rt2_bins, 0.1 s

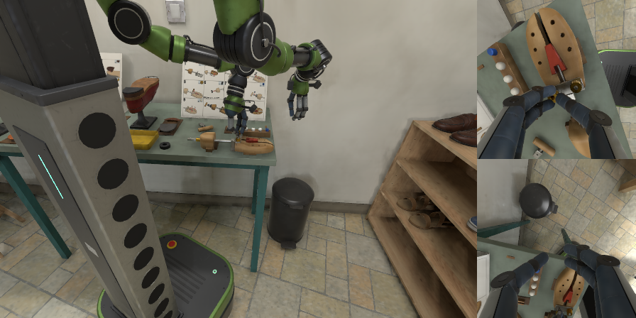R 546 -267 917, 0 -1 -100, -68 -73 1, 23, tips 0 -21 146, 12 19 146, -12 19 146. L 384 -104 868, 21 -2 -98, -98 4 -21, 0, tips 0 7 144, 12 -9 147, -12 -9 146. Base. Camera -292 -503 1265, 72 42 -56, 52 -86 2

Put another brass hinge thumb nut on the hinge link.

0 128 128 128 128 128 128 209 128 128 128 128 128 128 128 128 128 128 128 128 128 128 128 255 128 128 128 128 128 128 128 128 128 128 128 128
